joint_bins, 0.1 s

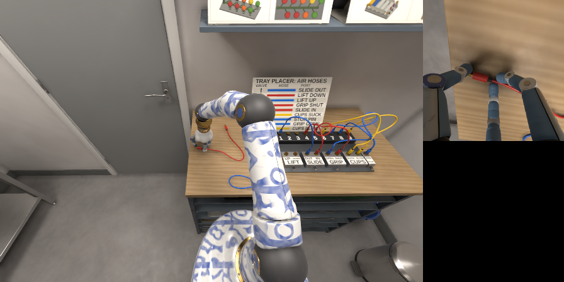R joints -6 52 22 83 -22 47 145, 574 192 15, 2 3 -100, -36 -93 -4, 33, tips 0 -49 147, 13 7 147, -9 6 147. Torso joints 596. Base. Head 0 50. Camera 17 151 736, 64 0 -77, 0 -100 0

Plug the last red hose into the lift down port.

128 128 128 128 128 128 128 67 128 128 128 128 130 127 127 128 127 128 128 128 128 128 128
